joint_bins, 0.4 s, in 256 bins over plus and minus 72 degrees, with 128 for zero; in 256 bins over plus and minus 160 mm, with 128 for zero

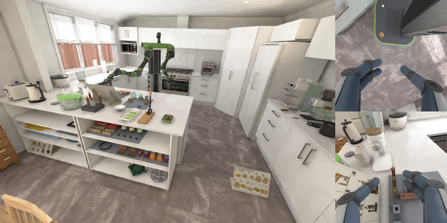R joints 74 38 69 -28 -48 145, 146 -961 1164, -65 -50 -57, -60 80 0, 49, tips 0 -34 146, 12 33 146, -12 32 146. L joints -4 -51 116 2 -105 4, 38 221 834, 0 0 -100, -100 0 0, 40, tips 0 29 145, 12 -28 146, -12 -28 146. Torso joints 761. Base. Camera 2283 -1411 1675, -72 54 -44, 58 82 4

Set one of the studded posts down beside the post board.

128 127 130 128 127 128 101 128 128 128 128 128 128 128 128 128 135 128 128 124 128 121 81 128 128 128 128 128 128 128 128 128 128 128 128 128
